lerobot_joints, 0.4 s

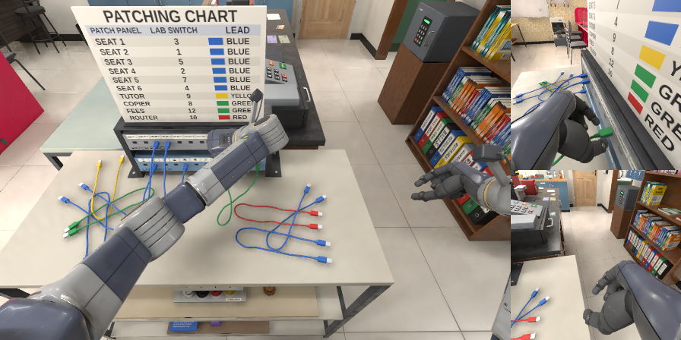R joints 76 35 -40 113 47 -90 32, 459 -372 1058, 28 45 -85, 85 -53 0, 15, tips 15 25 124, 15 68 125, 6 43 74, -10 40 66, -22 39 59. L joints -8 61 -50 52 -12 -102 138, 672 94 1007, 61 6 -79, 2 -100 -6, 12, tips 15 -28 124, 15 -66 125, 6 -44 73, -10 -41 65, -22 -40 59. Torso joints 633. Base. Head 0 47. Camera 114 -2 1494, 68 0 -73, 0 -100 0
{"right_j1.pos": 76.5, "right_j2.pos": 34.6, "right_j3.pos": -40.2, "right_j4.pos": 113.2, "right_j5.pos": 46.9, "right_j6.pos": -90.5, "right_j7.pos": 32.4, "right_grip.pos": 16, "right_thumb_x.pos": 15.4, "right_thumb_y.pos": 25.4, "right_thumb_z.pos": 124.4, "right_index_x.pos": 15.3, "right_index_y.pos": 67.9, "right_index_z.pos": 125.5, "right_middle_x.pos": 6.1, "right_middle_y.pos": 43.0, "right_middle_z.pos": 73.9, "right_ring_x.pos": -9.8, "right_ring_y.pos": 40.2, "right_ring_z.pos": 65.8, "right_little_x.pos": -21.5, "right_little_y.pos": 39.1, "right_little_z.pos": 59.2, "left_j1.pos": -8.2, "left_j2.pos": 61.0, "left_j3.pos": -49.6, "left_j4.pos": 52.0, "left_j5.pos": -12.4, "left_j6.pos": -102.3, "left_j7.pos": 138.0, "left_grip.pos": 13, "left_thumb_x.pos": 15.3, "left_thumb_y.pos": -27.8, "left_thumb_z.pos": 124.5, "left_index_x.pos": 15.4, "left_index_y.pos": -66.0, "left_index_z.pos": 125.1, "left_middle_x.pos": 6.3, "left_middle_y.pos": -43.8, "left_middle_z.pos": 73.0, "left_ring_x.pos": -9.7, "left_ring_y.pos": -40.6, "left_ring_z.pos": 65.2, "left_little_x.pos": -21.7, "left_little_y.pos": -39.7, "left_little_z.pos": 58.7, "t1.pos": 633.1, "forward.pos": 0.0, "left.pos": 0.0, "turn_left.pos": 0.0, "pan.pos": 0.0, "tilt.pos": 47.0}

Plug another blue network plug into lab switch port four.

{"right_j1.pos": 76.5, "right_j2.pos": 34.6, "right_j3.pos": -40.3, "right_j4.pos": 113.1, "right_j5.pos": 46.9, "right_j6.pos": -90.4, "right_j7.pos": 32.3, "right_grip.pos": 16, "right_thumb_x.pos": 15.5, "right_thumb_y.pos": 25.3, "right_thumb_z.pos": 124.4, "right_index_x.pos": 15.1, "right_index_y.pos": 67.2, "right_index_z.pos": 125.1, "right_middle_x.pos": 6.1, "right_middle_y.pos": 43.1, "right_middle_z.pos": 74.0, "right_ring_x.pos": -9.8, "right_ring_y.pos": 40.1, "right_ring_z.pos": 65.8, "right_little_x.pos": -21.3, "right_little_y.pos": 39.2, "right_little_z.pos": 59.2, "left_j1.pos": -3.4, "left_j2.pos": 57.4, "left_j3.pos": -51.3, "left_j4.pos": 70.4, "left_j5.pos": -13.3, "left_j6.pos": -108.3, "left_j7.pos": 132.3, "left_grip.pos": 15, "left_thumb_x.pos": 15.3, "left_thumb_y.pos": -25.8, "left_thumb_z.pos": 124.5, "left_index_x.pos": 15.4, "left_index_y.pos": -67.9, "left_index_z.pos": 125.1, "left_middle_x.pos": 6.0, "left_middle_y.pos": -43.8, "left_middle_z.pos": 74.2, "left_ring_x.pos": -9.7, "left_ring_y.pos": -40.1, "left_ring_z.pos": 65.5, "left_little_x.pos": -20.8, "left_little_y.pos": -38.7, "left_little_z.pos": 59.9, "t1.pos": 633.4, "forward.pos": 0.0, "left.pos": 0.0, "turn_left.pos": 0.0, "pan.pos": -0.2, "tilt.pos": 46.9}
